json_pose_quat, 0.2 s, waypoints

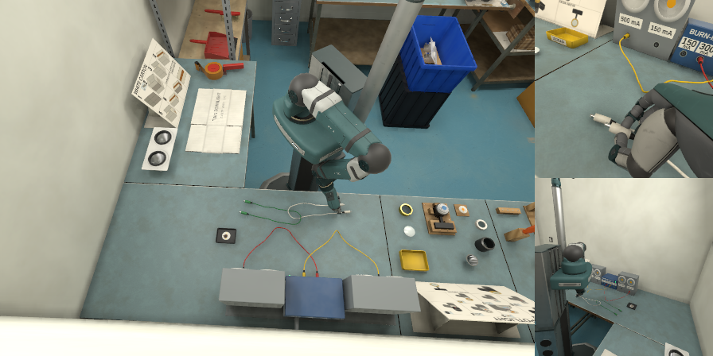R -2 309 28, -45 17 -88, 50 86 -9, 1, tips 18 35 106, 19 57 107, 7 44 66. Base. Camera 563 559 1267, -25 -40 -88, -85 52 1
{"arm": {"position": [-0.002, 0.309, 0.028], "rotation": [0.247, -0.264, -0.932, -0.022], "gripper": 0.001, "thumb": [0.018, 0.035, 0.106], "index": [0.019, 0.057, 0.107], "middle": [0.007, 0.044, 0.066]}, "base": [0.000, 0.000, 0.000]}

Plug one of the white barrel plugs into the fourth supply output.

{"arm": {"position": [0.076, 0.340, 0.037], "rotation": [0.288, -0.463, -0.838, -0.006], "thumb": [0.019, 0.045, 0.101], "index": [0.021, 0.048, 0.102], "middle": [0.007, 0.045, 0.063]}, "base": [0.000, 0.000, 0.001]}
